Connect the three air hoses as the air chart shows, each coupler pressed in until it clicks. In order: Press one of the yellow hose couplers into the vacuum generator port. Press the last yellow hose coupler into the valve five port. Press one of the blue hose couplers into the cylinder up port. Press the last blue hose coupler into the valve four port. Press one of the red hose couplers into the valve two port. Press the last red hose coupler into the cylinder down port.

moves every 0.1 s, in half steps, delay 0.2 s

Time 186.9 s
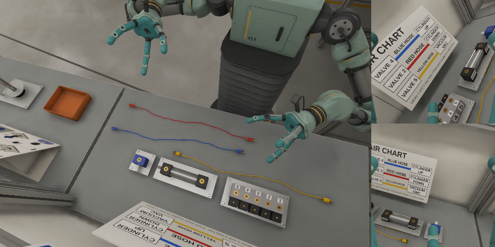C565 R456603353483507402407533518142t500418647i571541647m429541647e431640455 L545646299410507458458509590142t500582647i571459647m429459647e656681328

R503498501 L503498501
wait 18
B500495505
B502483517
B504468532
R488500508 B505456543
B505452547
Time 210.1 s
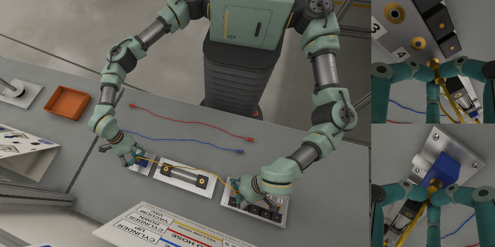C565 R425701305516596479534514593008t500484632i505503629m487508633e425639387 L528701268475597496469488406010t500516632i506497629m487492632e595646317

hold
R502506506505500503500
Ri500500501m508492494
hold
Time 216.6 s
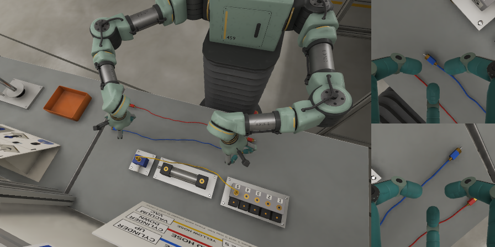C565 R405692340461592508490487599032t500476633i521512632m479512633e414621403 L531691306536593490440515421032t500524633i521488632m479488633e579625317

R462542531518474528500 L482544548498520467500
R466538524514478525500 L485542538497518472500
R476530518511482520500 L490532526500512479500
R485520511506488513500 L494524519499508485500
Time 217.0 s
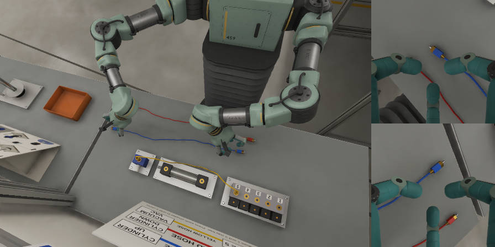C565 R397700346445583510478474594032t500476633i521512632m479512633e414624404 L527699315553583483435527429032t500524633i521488632m479488633e563628322

R494508506502494508500 L497510509499504492500
L500504506
hold
hold
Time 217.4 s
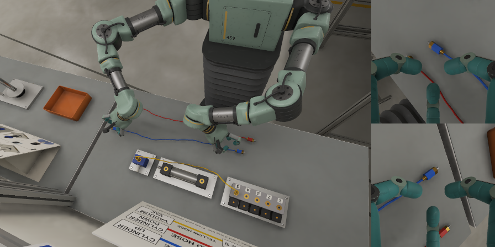C565 R394702347440579509475470592032t500476633i521512632m479512633e414625404 L526702317558579480435531431032t500524633i521488632m479488633e558630324

hold
R499504503 L508504499
R495512504500502500500 L512512498500498500500
R487524506500504500500 L522524495500494500500
R481534506500506500500 L527534491498492501500
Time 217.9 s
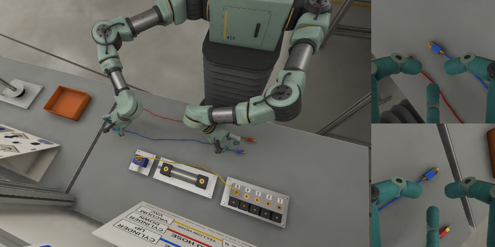C565 R394704347440579509475470592032t500476633i521512632m479512633e414626404 L527703317558579480435531431032t500524633i521488632m479488633e558631324

R473544509501508502500 L534544489498490501500
R471550509501508502500 L536552488498490501500
R471548509501506502500 L537550490501490502500
R475542508500504500500 L533544491501492502500
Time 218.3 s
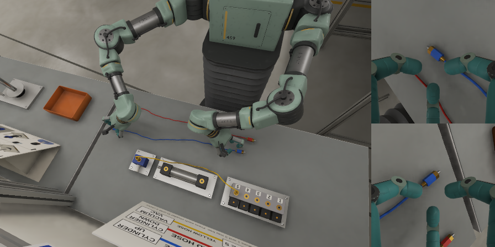C565 R389711349440579513479469593032t500476633i521512632m479512633e414631403 L532711315559579483439531427032t500524633i521488632m479488633e562636323

R479532507 L527534493
R485522507500502500500 L520526498
R491512505 L515516499
R495508504 L510508499
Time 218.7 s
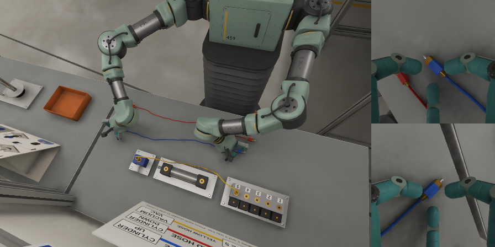C565 R385718349440579514481469593032t500476633i521512632m479512633e414635402 L536718313559579486441531425032t500524633i521488632m479488633e566642322

R499502503 L506502500
hold
Rt500499500
hold
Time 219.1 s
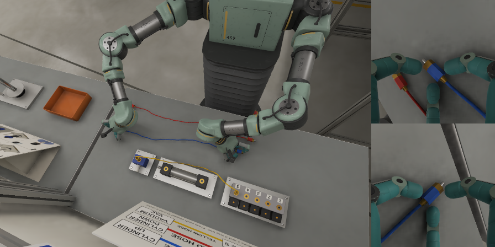C565 R384719350440579514481469593031t500477632i521512632m479512633e414636402 L537719313559579485441530425032t500524632i521488632m479488633e567643322

hold
Rt500504501i496498501m505498500 L503500501t500496500i496502500m504503500
R501500502 L503502501
R501502502t500505500i496497500m505498500 L503504501i496502500m504502500
R503504501t500504500i495497500m505497500 L501504502t500497500i496502500m505502500
Rt500504500i495497500m504497500 L503504501t500497500i496502500m504502500
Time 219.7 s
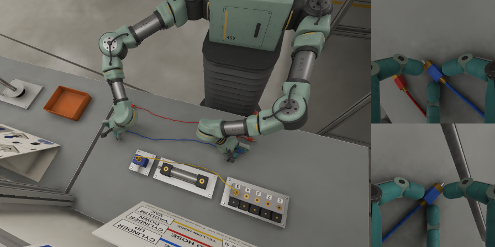C565 R384719350440579514481469593023t500480633i518511633m484510633e414637402 L537719313559579485441530425024t500520632i518490632m483490633e567644322

Ri495497500m504497500 L503504503t500497500i496502500m504503500
R501502504t500504500i495497500m505497500 Lt500496500i496502500m504503500
Rt500498500i495497500m500500499 Li496502500m504503500
Rt500498500i495497499 Lt500501500i496502500m500500499
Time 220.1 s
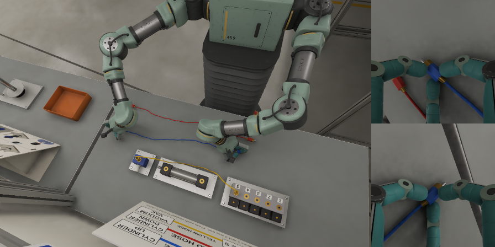C565 R384720349440579513481470593014t500484633i512507633m487508633e415637402 L537720313559579485441530425016t500517632i514492632m487492633e567644322

Rt500501499i498499498m502498498 Lt500502500i496502500m499500499
R503498503t500504498i496498497m505496497 L503498501i498501500
R503492503t500505498i496498497m506496497 L503494501t500498499i498501498m504503498
R503482503m506496497 L503484501t500495498i496502497m506504497
R503470501m506495496 L503472501
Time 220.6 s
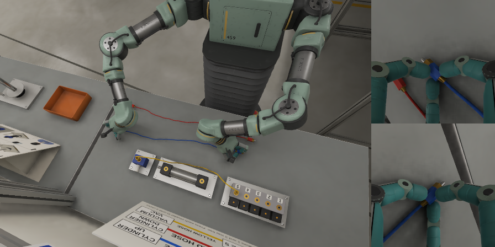C565 R384720350440579514481469593012t500484632i510505632m488508633e415637402 L537720313559579485441530425014t500518632i511494633m487492632e567644322

R503458501i500500501m504495497 L503458501t500497499i498501499m504504498
R503452503 L503454503i500500501
R503454503i501501501m504494496 L503456503e497474497
R503460501 L503462503m503505497e499480498
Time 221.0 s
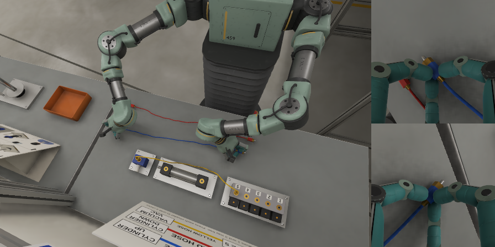C565 R384715350440579514481469593010t500484632i508504631m489508633e414633404 L537715313559579485441530425010t500516632i508495630m489492633e567639321

R503472501 L503474501
Li500500499
Lt500498499i501500500
Lm502504497
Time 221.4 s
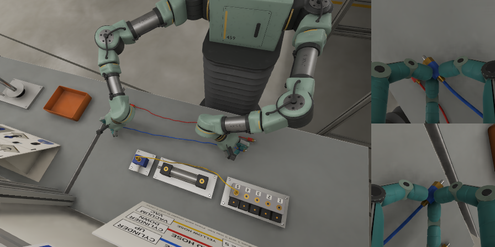C565 R384709350440579514481469593010t500484632i509505631m489508633e413630404 L537709313559579485441530425011t500517632i508495631m489492633e568635321

hold
R504494501t500504498m505493495 L504496501
R510490497497502497500i500499500 L504490499499498503500
R518482492496502493500m505492494 L504482494499496509500i499500500
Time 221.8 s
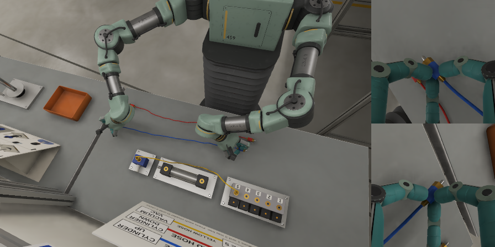C565 R384709350440579514481469593011t500484632i509505632m489508633e413630404 L537709313559579485441531425011t500517633i509495631m489492633e568635321

R534470483493506483500t500505497 L506470485499494517500
R551458475490508476500 L508460479502492525500
R565448466486510469500 L507450470502490533500
R575442459484512465500 L508446466502488539500t500497498m503504497
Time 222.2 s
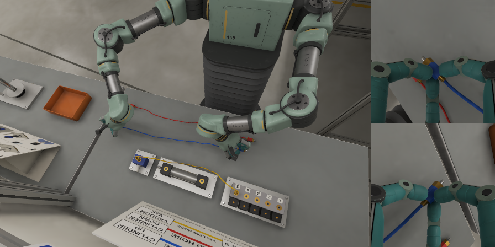C565 R388707348445583513481473594010t500484633i509505631m489508633e413628404 L537707311555582486441527424011t500517633i509495631m489493633e573633319

R578442456484512463500 L509444461502486544500
R579446453483512461500 L509446461502484544500
R579450453483512459500 L508450460502486544500i499501499m504505497
R579456451483514459500 L507456458501486542500t500496498i498501499m505505496
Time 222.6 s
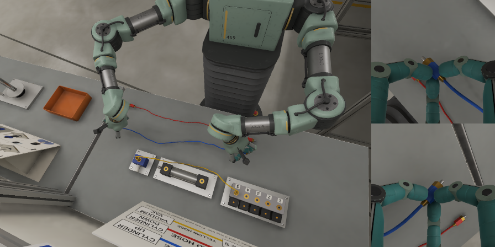C565 R401698340464593508484485598010t500484633i509505631m489508633e414624404 L538698305535593491442514420011t500517632i509495631m489493633e588630316

R578460449483514461500 L507462456501486542500
R578466447483514461500 L507466456501486542500
R577470446481512462500 L508470453502486544500
R575474446481512460500 L507474451502486544500
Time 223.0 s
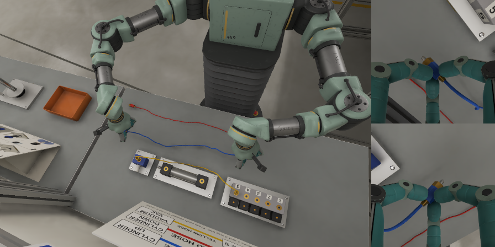C565 R414691331487599500490498599010t500484633i509505631m489508633e415624401 L538691298511599494448501415010t500517633i508495630m489493633e602632315

R577480446481512460500 L507480449502486544500
R574484444483514459500 L505484450501486542500
R576490442483512461500 L504490448501486542500
R573494440481514462500 L502494449502486544500
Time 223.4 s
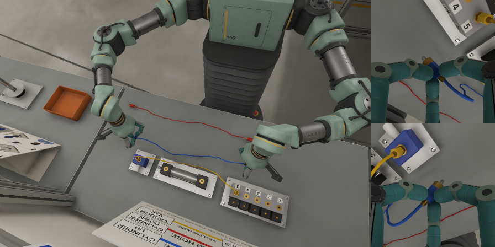C565 R428687321511599489498511599010t500484633i509505631m489508633e417628398 L538687289486599495456489411010t500517633i508496630m489492633e613638317

R575498440481512462500 L502500447502486544500t500496497i500501500m505506495
R573502440481514460500i499500501m506492494 L503504444500484544500
R573508439481512460500 L501508445499484542500t500495497i499501500m506507495
R568514438483512461500 L501512445501486542500i498501499m506508494
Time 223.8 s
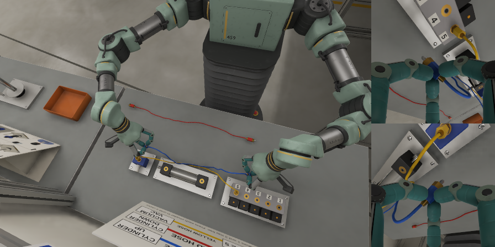C565 R442686310532592478510520598010t500484633i509505631m489508633e419635393 L537686280462592494468481407010t500517633i508496630m489492633e620646320

R559522443485510467500i499500500m506492493 L498520450502488537500t500494497m507508494
R547528451487510473500m506492494 L498528454500490532500t500495497i499501500m506507494
R532534462490508482500m505493494 L497534465499492521500i500500501m505507495
R519534475494506487500t500505498i496498497m506495496 L496534476i501499501
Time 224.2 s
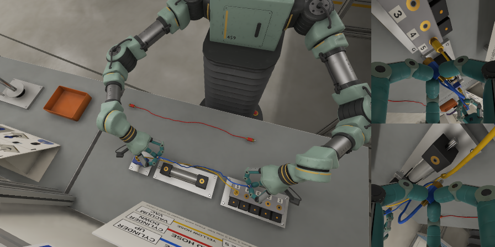C565 R453689299549581467521525594010t500484633i509505632m489508633e424644389 L536689270442581491481475405010t500517633i508496630m489493633e622655323

R508528487496502495500 L496528489500498506500
R503520495 L498520494
R499510498498500501500
hold
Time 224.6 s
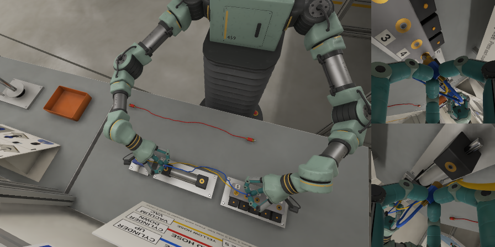C565 R457695294554576463526527593009t500484633i507504631m489508634e427649387 L536695265436576489486474405010t500517633i508496631m489493633e621659324

hold
hold
hold
hold
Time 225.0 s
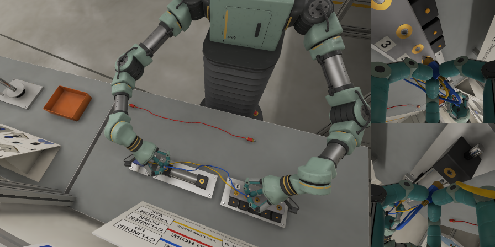C565 R457696293554576463526527593008t500485633i506504630m489508634e427649386 L536696265436576489486474405010t500517633i508495631m489493633e621660324

L499496503
R501496504
hold
hold
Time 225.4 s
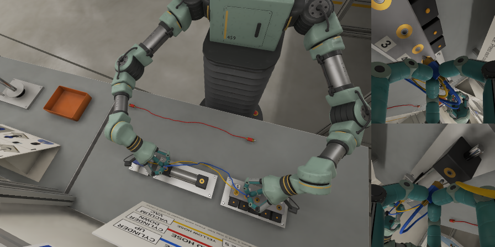C565 R457696293554576463526527593008t500485633i506504630m489508634e427649386 L536696265436576489486474405010t500517633i508495631m489493633e621659324

hold
R501498504
hold
hold
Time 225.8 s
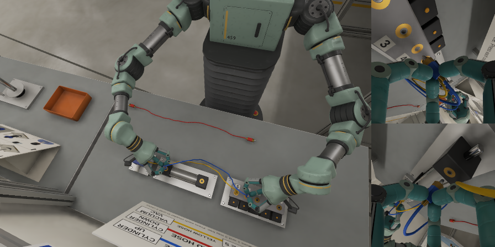C565 R457696293554576463526527593008t500485633i506504630m489508634e427649387 L535696265436576489486474405010t500517633i508495631m489493633e620659324

hold
hold
R501500504 L501502504497500499500i501500501m505506495
R501504504502502499500 L501506504
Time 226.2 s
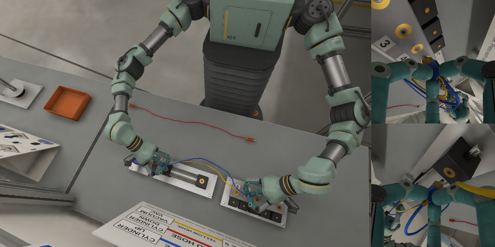C565 R457696293554576463526527593008t500485633i506504630m489508634e427650387 L535696265436576489486474405010t500517633i508495631m489493633e620659324

R501512504501504497500 L499512504496502499500
R501516504503504497500 L499516504
R501518504t500505497 L499518504496504501500
R501514504503500501500 L501516504497502499500
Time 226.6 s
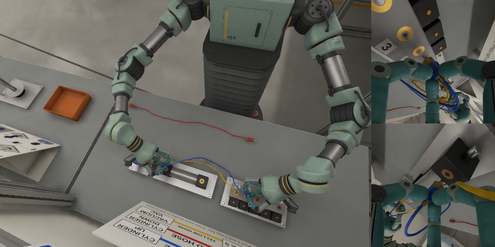C565 R457699294554575462528526592008t500485633i506504630m489508634e428651387 L535698265436576488485472405011t500517632i509495631m489492633e621661324

R501512504505498509500 L503510501499502492500
R501508504509496516500 L503506501503502482500
R499504504515494527500 L503504503503504470500
R497502503519494534500i498499499m507494494 L505504503504504461500t500497499i499500499m503505497
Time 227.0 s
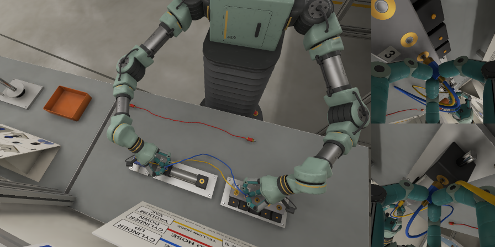C565 R457701294551578465526525593008t500485633i506503629m489508634e429650385 L535700265439578489482472406011t500517632i509495632m489492633e619661324

R497502503521492539500t500506496i497499499m508493494 L505502503506506454500t500497498i498501498m504505496
R497500503524492543500 L506500500507506451500t500496498i497501498m505505496
R495500504524490543500i498499499 L504500501507506451500t500495497i497501498m507505495
R495500504524492543500 L505500503505504452500t500494497i497501498m507506495
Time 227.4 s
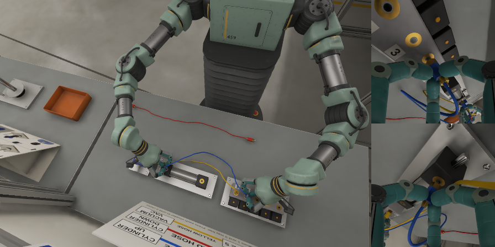C565 R456701294535591477517518597007t500485633i505503629m489508634e433643379 L536701265459591493474481406011t500517633i508496630m488493633e610653320

R493502504520494536500 L507500502503504459500m507506494
R496504506516494529500 L507502502502504468500
R494504506510496518500 L505502503502502480500
R496506506 L503504503i499501500m508506495
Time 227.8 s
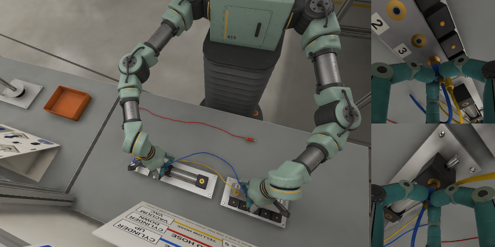C565 R455701294516598489510509599008t500484633i504503629m488509634e440636371 L538701265482598496467490406009t500517633i505497629m488492632e599646317

L503504503501500496500
L503504503
hold
hold
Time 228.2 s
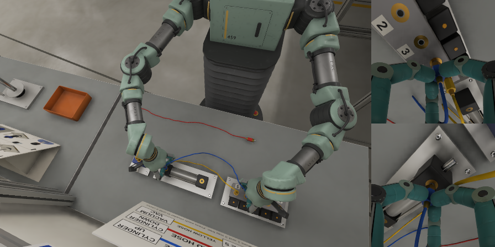C565 R455701295513599491508508599008t500484633i504503629m488509634e441635370 L538701265485599497467492406009t500517633i506497629m489491632e597645317

R495506504t500509495i495497496m513491490 Lt500491495i495503496m511508492
Rt500512493i493495494m516489487 L501504504t500489493i493504494m513510490
R493508504 L501508504i492504494m514510490
R491510505 L501510504
